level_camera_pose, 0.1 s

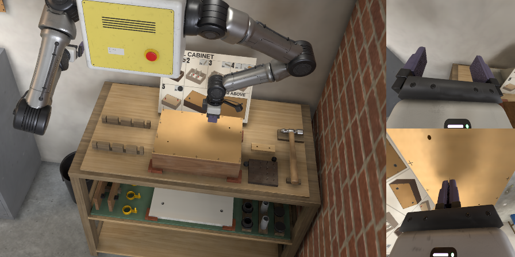R 147 1222 1216, 0 100 0, -11 0 -99, 2. L -450 1025 1415, 6 22 97, 99 8 -8, 94. Base. Camera 1416, 4 73 69, 100 -5 0
R537806554500600500489500401002 L387756604506522597599508492094 B500500500

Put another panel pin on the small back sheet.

R527806562500600500489500401000
